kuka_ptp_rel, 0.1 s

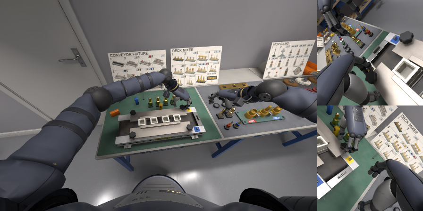R joints 90 82 -95 121 76 -49 19, 477 -309 170, 0 0 -100, 90 43 0, 68, tips 15 5 124, 23 89 125, 7 88 126, -10 40 66, -21 39 60. L joints 77 3 -86 61 103 -60 -48, 540 -134 102, 0 0 -100, 15 99 0, 47, tips 15 -18 125, 24 -80 126, 5 -79 126, -10 -40 66, -22 -39 60. Torso joints 698. Base. Head 0 50. Camera 128 -1 602, 64 0 -77, 0 -100 0

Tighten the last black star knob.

R: PTP_REL {A1 -0.03, A2 0.03, A3 -0.02, A4 -0.08, A5 0.08, A6 0.07, A7 -0.13}
R: GRIP(68.0)
L: PTP_REL {A1 -0.04, A2 -0.80, A3 -0.02, A4 -0.64, A5 -0.17, A6 0.07, A7 0.18}
L: GRIP(42.6)
L: SET_index({index_x -0.1, index_y 1.0, index_z 0.1})
L: SET_middle({middle_x 1.7, middle_y 2.2, middle_z 0.1})
